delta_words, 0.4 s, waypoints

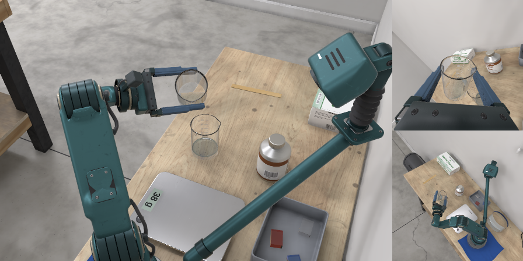R -11 573 681, 92 19 34, 18 57 -80, 72. Camera 773, -1 72 69, 100 2 0

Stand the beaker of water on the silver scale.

R left 16 up 18 near 95 tipnear 19 cw 7 tipleft 1 close 14
